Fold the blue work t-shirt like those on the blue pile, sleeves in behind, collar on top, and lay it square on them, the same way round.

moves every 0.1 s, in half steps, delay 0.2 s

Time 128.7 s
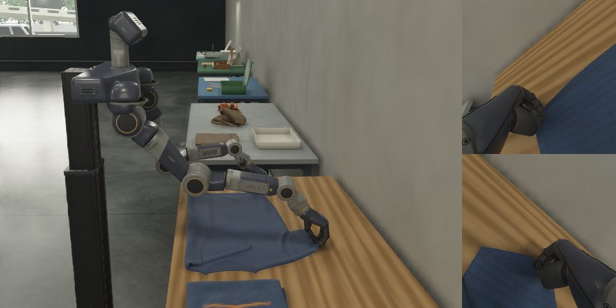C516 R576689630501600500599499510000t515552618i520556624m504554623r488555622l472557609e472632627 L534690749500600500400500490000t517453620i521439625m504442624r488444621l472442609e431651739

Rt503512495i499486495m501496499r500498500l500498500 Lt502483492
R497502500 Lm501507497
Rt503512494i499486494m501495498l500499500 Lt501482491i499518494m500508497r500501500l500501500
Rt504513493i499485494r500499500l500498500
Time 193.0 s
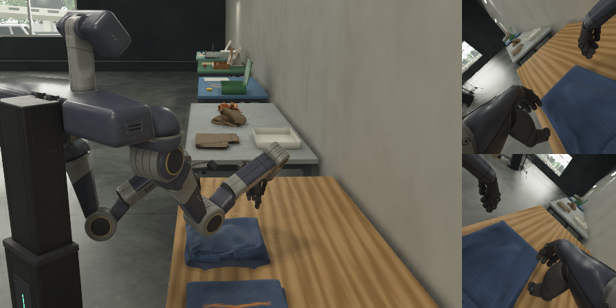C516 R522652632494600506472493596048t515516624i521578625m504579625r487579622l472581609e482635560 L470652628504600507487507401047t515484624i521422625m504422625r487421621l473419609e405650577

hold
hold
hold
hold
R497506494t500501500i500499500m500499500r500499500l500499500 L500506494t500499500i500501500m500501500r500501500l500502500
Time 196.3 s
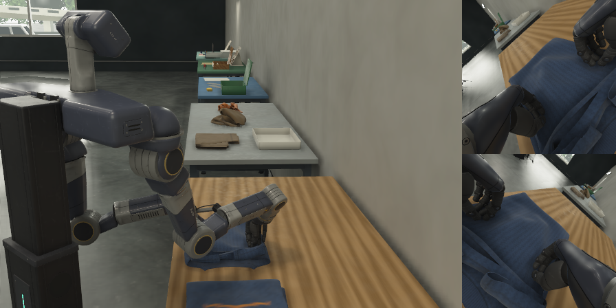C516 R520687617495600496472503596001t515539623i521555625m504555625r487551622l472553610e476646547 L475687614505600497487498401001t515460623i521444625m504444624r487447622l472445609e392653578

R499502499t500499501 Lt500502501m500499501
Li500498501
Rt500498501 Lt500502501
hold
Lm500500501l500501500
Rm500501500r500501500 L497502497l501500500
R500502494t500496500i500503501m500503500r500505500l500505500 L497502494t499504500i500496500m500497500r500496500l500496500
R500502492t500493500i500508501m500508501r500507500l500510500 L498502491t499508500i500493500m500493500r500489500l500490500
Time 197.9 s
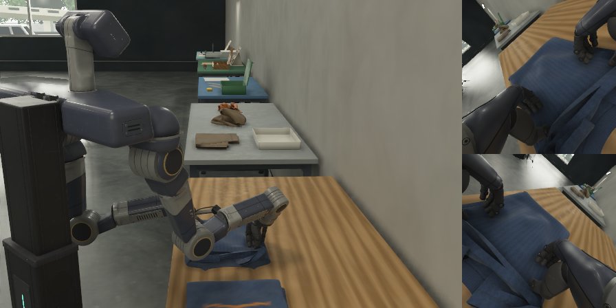C516 R521687614495600496472502596037t514521624i521572625m504573625r488576621l473573609e476647545 L475687610505600497487498401039t515480624i521426625m504427624r488426621l472426609e392653578

R502502493t500490499i500511500m500511500r500504500l500506500 L496502493t500510500i501491500m500489501r500492500
R500502492t501490499i500511499m500511499r500500501l500506500 L496502493t499510499i501490499m500488500r500490500l501494500
R500502492m500508500r500497501 L497504494l500496500
R499502493t501492500i500509499m500509500r500501501l500506500 L496504496t500508499i500493500m500489500r500491499l501497500
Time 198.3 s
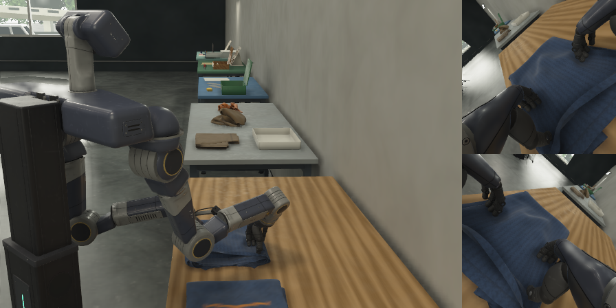C516 R522687612495600496472502596061t515508623i521585625m504584624r488586620l472582610e475647545 L474687608505600497487498401061t515492624i521415625m504416625r488417621l472418610e391654578

R499502493t500495501i500502501r499500501l500503500 L495502494t500504500i499498500m500494500r500497500l500498500
R500502492i500501501l500500499 L496502493m500495500r500499500
R500500492t500501501i500498501m500500501r500501500l500501500 L496502493t500499501i500502501m500499501l500497500
R500500492t500500501i500500501m500500501r500506500l500505499 L496502493t500500501i500499501m500499501r500498500l500495499
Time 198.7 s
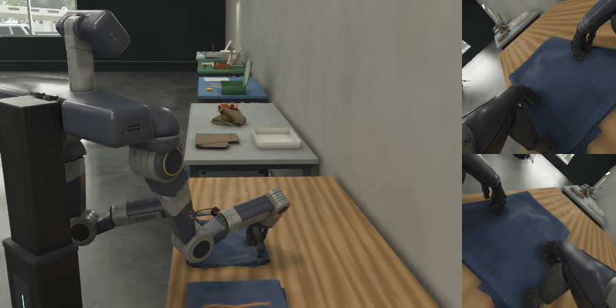C516 R522688611495600496472502596076t515501624i521592625m504592624r488586622l472588610e475647544 L474687607505600497487498401076t515499623i521408624m504408624r488409621l473414610e391654578

R500502492i500501500r500507500l500507498 L496502493r500497501l500494498
R502502490t500496500i500505500m500503501r500510500l500507497 L496502490t500504500i500496500m500496500r500493501l500492497
R501502489r500509499 L496504490t500505500i500496500r500494500
R501502489t500493500i500507500m500506501r500511499l500507497 L496504490t500508500i500493500m499494501r500492499l500493497
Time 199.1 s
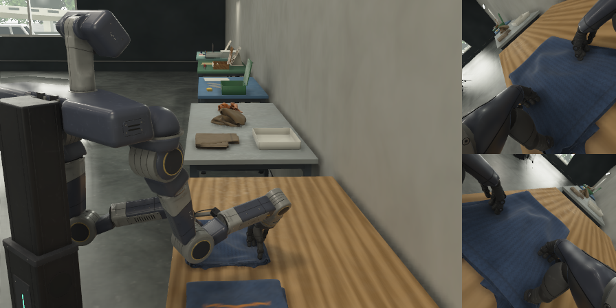C516 R523687610495600496472502596078t515501625i521593625m504595625r487592622l472592608e475648543 L474687606506600497487498401078t515499624i521407625m504406625r488407622l473408608e391654578

R502502490i500506500m500504500r500506499 L495502491i500494500m499495501r500493499l500496498
R502502490t500494499i500505500m500506500r500504500l500507497 L496502493t500505500i500493499m499493501r500491499l500495498
R500502492i501505499m500505500 L496504493i500495499r500493500
R500502492t500495498i501507497m500507500r500504501l499505497 L496504493t501504499i500493498m500493500r500492500l499495497
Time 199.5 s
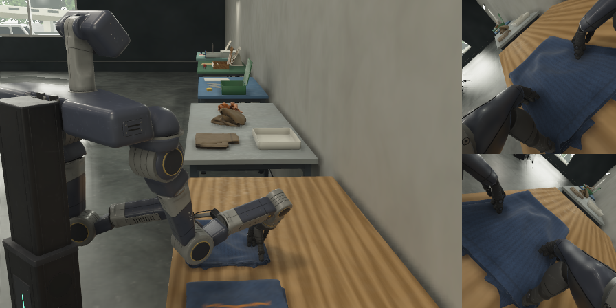C516 R523687608495600497472502596093t515494625i521602625m504602625r487603621l472599605e475648542 L474687604506600497487498401094t515507624i521398625m504398625r488398621l473401605e390654578

R500502492t500496499 L495504494i500495498m500494500
R500502494i500505498l499504498 L496504496t500503499i500499500l500498499
Ri500504498 Li500502501
R499502499i500502499r500499500 Lr500503500
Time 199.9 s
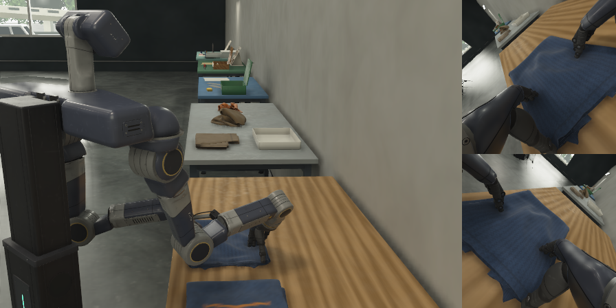C516 R524687606495600497472502596096t515488623i521606624m504609625r487608622l472602604e475648542 L474687602506600498487498401096t515512623i521392623m504392625r488388621l472396602e390654578

Ri500499500m499500500 Lm499499500r500504501
Ri500499500m499499500 Lm499500499r500504501
Rr500499500 Lr500503501
Rm499499500 Lr500503500
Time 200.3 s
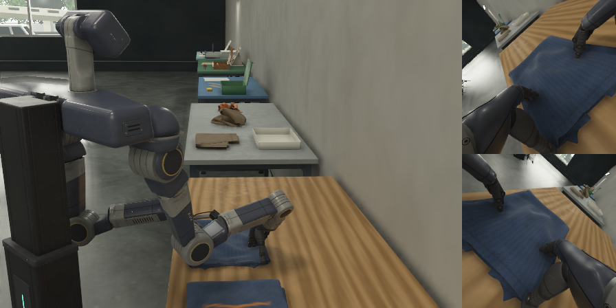C516 R524687606495600497472502596096t515488623i521604625m504609625r487607622l472604602e475648542 L474687602506600498487498401096t515512623i521394624m504391625r488391621l472396602e390654578

Ri500504499m499498500 L497502500m500501500
Rr500499500 Lt500498501i500502501m500503501r500504500l500501501
R499496499m499497501 L497496500t500499500i500501500m500502501r499502500l500501500
R499486499500500500500t500501500i500502499m500497501r500498500l500499500 L497488500500500500500t500498501i500502501m500503501r499502500l500501500
R499474499t500503501i500498501r500493500l501495503 L497476500m500503501
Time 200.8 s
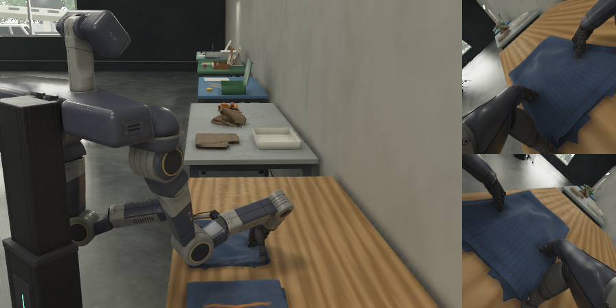C516 R524687606495600497472502596096t515488623i521604625m504608625r487606622l472605602e475648542 L474687602505600497487498401096t515512623i521394624m504392624r488394621l472396602e390654578

R497462500503500500500t500510503i500493502m501495500r500492500l500494503 L497462500503500500500t500496501i500502500r500502500l500499500
R497454503504500499500t500515503i500491502m500494500r500494500l500495503 L498454504t500496501i500503501m500501500r501505500l500504503
R498452507t500516503i500491502m500494500r500497500e503492519 L498454507503500500500t500490502i500506502m500502500r501505500l500505503
R498452513503500500500t500499499i500499499m500495500r500499500 L497454511503500500500t500496500i500505500m500503499r500504500l500501501
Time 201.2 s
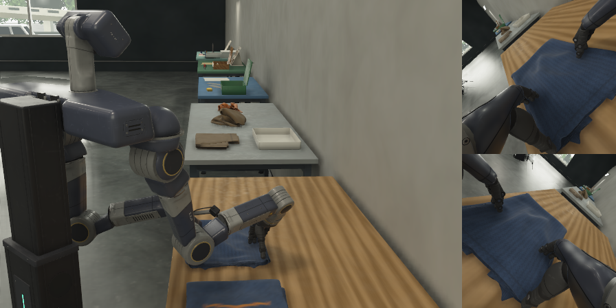C516 R524683606495600498472501596096t515492624i521602626m504604625r488600622l472601604e475648542 L473683602505600498487499401096t515509624i521397625m504395626r487397621l472396602e391654577

R496454517t500498499i500502499m500499500r500498500l500499500 L496454517503500500500t500497500m500505500r500503500l500503501e516494488
R496454520503500500500t500506500i500498500m500497500r500498500l500498501 L496454520503500500500t500499499i500501499m500510500r500505500l500504502
R496452520503500500500t500500499i500498499m500495500r500496500l500498501 L496454520503500500500t500497499i500504499m500506500r500505500l500505502
R496456522503500500500i500493499r500495500l500495502 L496456522503500500500t500496500i500505500m500505500r500505500l500505502
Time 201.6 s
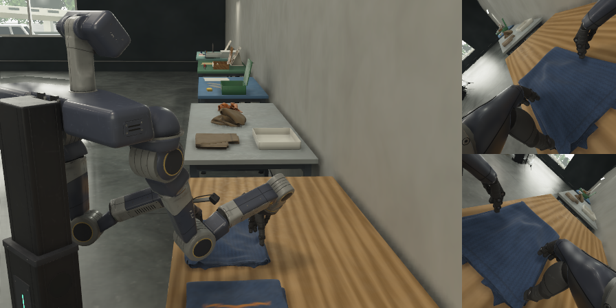C516 R524673608495600500472499596082t515500626i521596626m504598625r488597622l472597606e476646546 L473673605505600500487501401086t515502625i521403626m504399625r488402621l472401605e394653576

R494458527t500497499i500499499m500495500r500495500l500496501 L496458525503500500500t500495500i500505500m500505500r500505500l500503501
R494462532503500500500t500501499i500496500m500495500r500495500l500497501 L494462532503500500500t500494500i500506500m500505500r500505500l500506502
R495464537t500504500i500495500m500495500r500495500l500495501 L495466537503500500500i500506500m500505500r500505500l500505501
R495468539t500508500i500496500m500495500r500495500l500494501 L495470539503500500500t500495500i500506500m500505500r500505500l500505501
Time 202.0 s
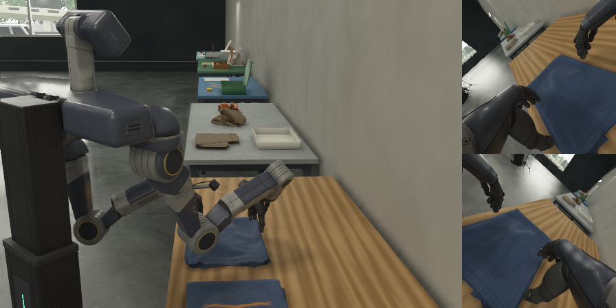C516 R523663614495600502472497596075t515501625i521590625m504593625r488591622l472592608e479643550 L473663610505600502486503401076t515498624i521408625m504407625r488409621l472408608e398652575

R494472538503500500500t500504500i500496500m500495500r500495500l501495501 L495472539503500500500t500495500i500506500m500505500r500505500l500503500
R494478532t500503500i500496500m500495500r500496500l500497500 L494478532t500495500m500505500r500504500l500502500
R496484522t500503500i500496500m500496500 L494484524t500498500i500502500m500501500
R496490514t500503500 L496490514501500499500t500491500i500505500m500503500
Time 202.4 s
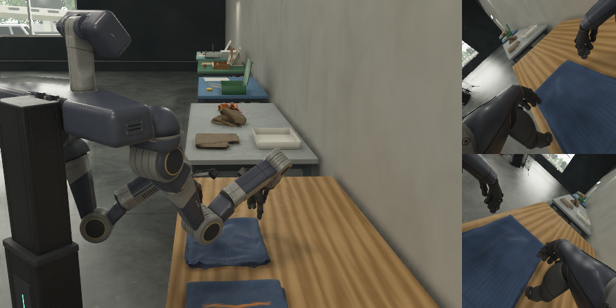C516 R522656622495600503472495596063t515508625i521586626m504586625r488585621l472586609e481639555 L472656618505600504486504401062t515492624i521416625m504414625r488415621l472414609e402650576

Rt500503500i500498500 Lt499500500i500501500m499500500
Rt500508499i500495499m500497499 Lt500494500i500503500m500503500
Rt499500500i500499500m500499500 Lt500503500i500498500m500501500
Rt500499500i500502500
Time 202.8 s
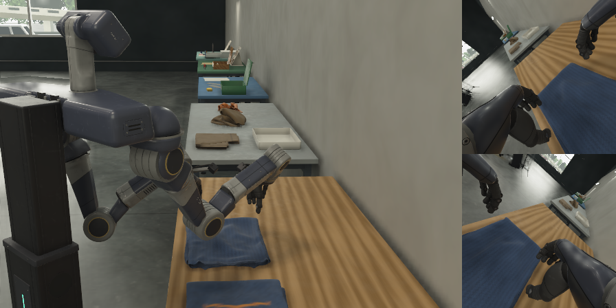C516 R522654626495600504472495596056t515511625i521582626m504582625r488583622l472584609e482637557 L472654622505600504486505401052t515485624i521420625m504417625r488417621l472415609e404650576

hold
B501501500
B508507500
B519517500
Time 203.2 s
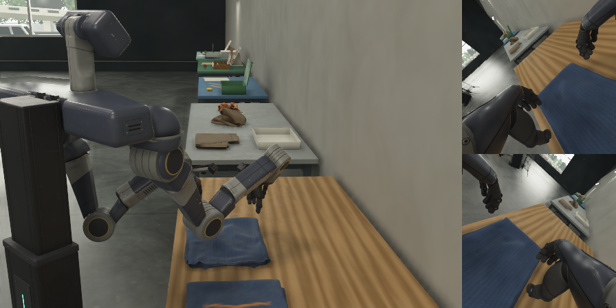C516 R522654626495600504472495596054t515512625i521582625m504582625r488583622l472584609e482637557 L472654622505600505486505401054t515488624i521419625m504418625r488417621l472415609e404650576

B529527500
B533531500
B531528500
B522520500
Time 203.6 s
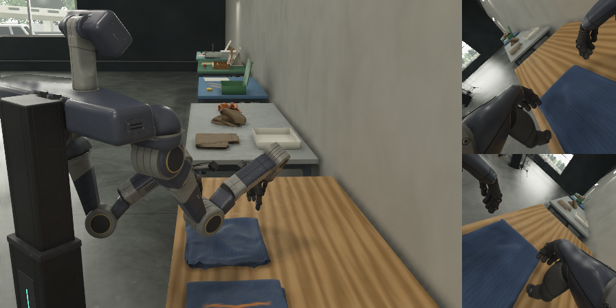C516 R522654634495600505472494596055t515512624i521582625m504582625r488583622l472584609e481637567 L472654630505600505486506401055t515488624i521419625m504418625r488417621l472415609e403650586

B510509500
hold
hold
hold
